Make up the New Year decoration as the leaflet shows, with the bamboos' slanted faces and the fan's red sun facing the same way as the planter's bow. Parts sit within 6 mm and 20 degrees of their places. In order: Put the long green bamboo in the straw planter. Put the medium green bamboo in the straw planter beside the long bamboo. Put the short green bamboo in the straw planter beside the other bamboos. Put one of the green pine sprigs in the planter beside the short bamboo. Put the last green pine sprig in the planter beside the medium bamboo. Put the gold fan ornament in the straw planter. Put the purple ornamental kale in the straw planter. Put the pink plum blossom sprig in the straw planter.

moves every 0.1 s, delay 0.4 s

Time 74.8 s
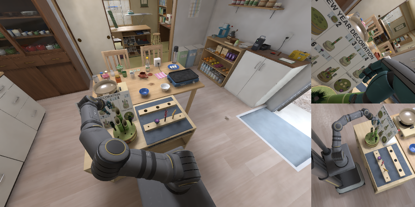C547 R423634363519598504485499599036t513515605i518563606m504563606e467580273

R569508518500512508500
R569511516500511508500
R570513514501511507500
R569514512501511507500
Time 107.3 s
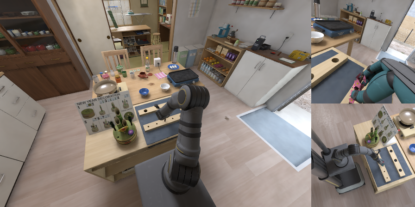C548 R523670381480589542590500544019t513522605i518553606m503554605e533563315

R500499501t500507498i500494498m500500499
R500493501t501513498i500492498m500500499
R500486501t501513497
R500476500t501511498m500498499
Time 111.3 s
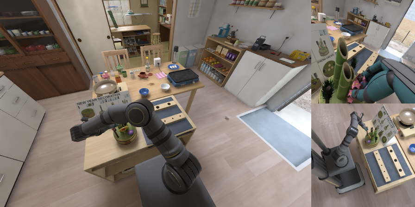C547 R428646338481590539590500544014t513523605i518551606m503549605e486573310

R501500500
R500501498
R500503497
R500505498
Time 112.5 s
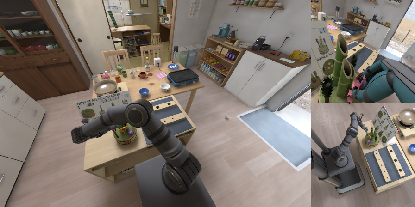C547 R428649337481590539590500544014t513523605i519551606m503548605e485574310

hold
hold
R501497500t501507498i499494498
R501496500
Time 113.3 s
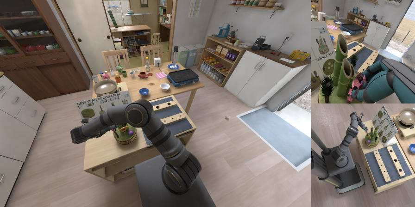C547 R428648337481590539590500544014t513523605i518551606m503548605e485573310

hold
hold
hold
R502500500
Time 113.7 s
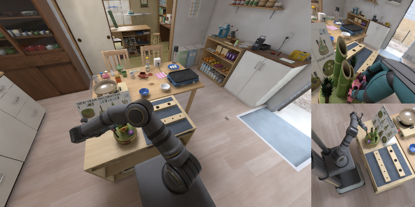C547 R428647337481590539590500544014t513523605i518551606m503548605e485573309

R503502500
R504503500
R503505500
R502506500
R501507500
R501507500
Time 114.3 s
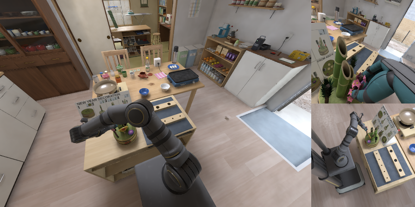C547 R428647337481590539590500544014t513523605i518551606m503548605e485572309

R501507501
R501506501499500500500
R500506502498500500500
R500506503
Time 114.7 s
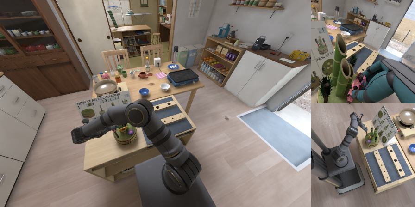C547 R429649337481590539590500544014t513523605i518551606m503548605e485573310

R501506504498500500500
R501506504498500500500
R501506503
R501507502
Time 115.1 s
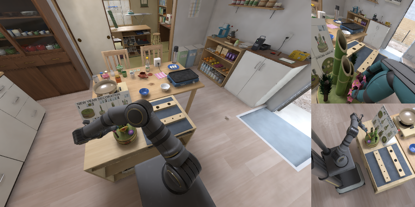C547 R429651337481591538590500544014t513523605i518551606m503548605e484574310

R501507501
R501506500
R501506500
R501506500
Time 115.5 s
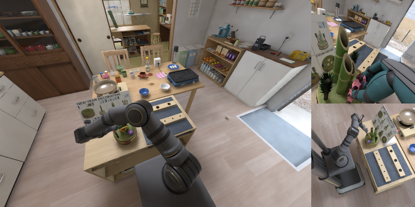C547 R429654338481591536590501544014t513523605i518551606m503548605e484575311

R501507501
R501507501
R500507501
R500506500
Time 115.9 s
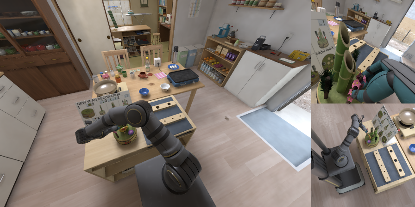C547 R429656338481591536590501544014t513523605i518551606m503548605e484577311

R501506500
R501506500
R501507500
R501507500
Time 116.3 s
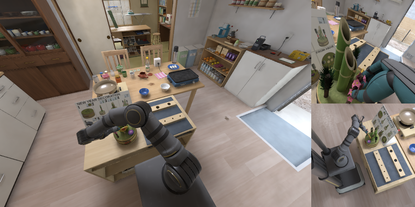C547 R429659338481591536590501544014t513523605i518551606m503548605e483578312

R501505501
R501503501
R501499501t501508499i500493498
Ri499492498
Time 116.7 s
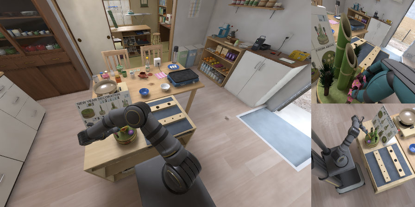C547 R428661338481591536590501544014t513523605i518551606m503548605e482579312

hold
Rt501509498
hold
hold
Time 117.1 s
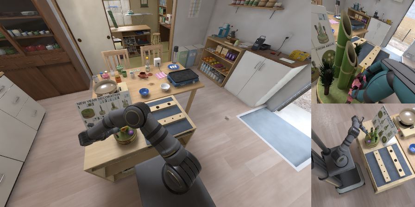C547 R428662338481591536590501544014t513523605i518551606m503548605e482580312

Rt502508498i500493497
Rt501503499i500497499
Rt500499500i500501500
Rt500499500m500501500
Rt500498500i500502500m500502500
Rt500498500i500502500m500503500
Rt500496500i500504500m500505500
Rt500493499i500510499m500512500
Rm500512500
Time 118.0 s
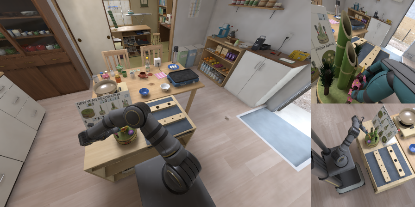C547 R428662338481591536590501544016t513521605i517552606m503548605e482580312

Rt500498499
hold
Rt500501500
R501499500
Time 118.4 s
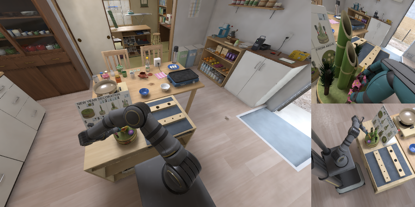C547 R429662338481591536590501544029t512516605i518559606m503557605e482580312

R502496498
R505491495
R508480489
R511467482t500499500i500502500m500502500
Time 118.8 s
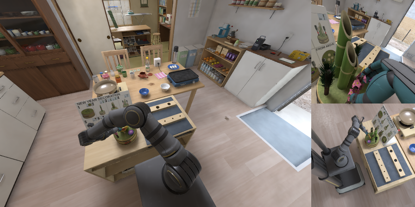C547 R428662338481591536590501544035t513515604i518563605m503563605e482580312

R512455478t500493500i500507500m500508500
R512446477t500487500i500512500m500513500
R511446479t500483500i500516500m500516500
R510451482t500484500i500513500m500516500
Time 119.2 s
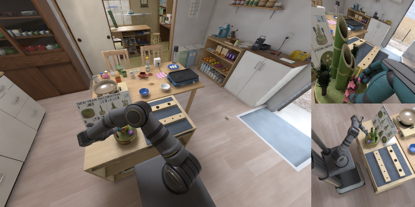C547 R430658335481591536590501544035t513515604i518563605m503563605e483577311

R507462487t500489500i500508500
R505473491i500506500
R503485496
R502493498
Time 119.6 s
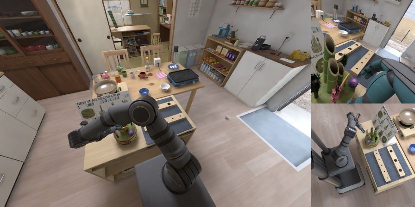C547 R434641328481591536590501545063t512502604i518578606m503578605e490567307

hold
hold
hold
hold
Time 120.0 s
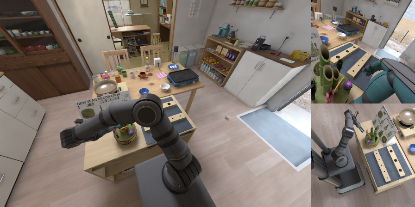C547 R435632324481591536590501544080t512493604i518586605m503586605e494561303

hold
hold
hold
hold
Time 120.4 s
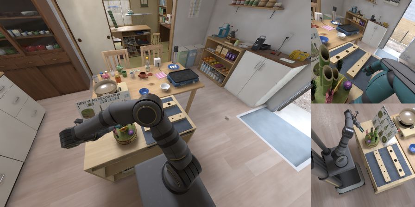C547 R435632324481591536590501544080t512493604i518586605m503586605e494561303

hold
hold
hold
hold
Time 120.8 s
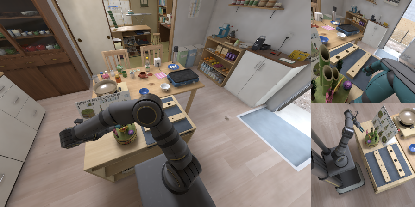C547 R435632324481591536590501544080t512493604i518586605m503586605e494561303

done
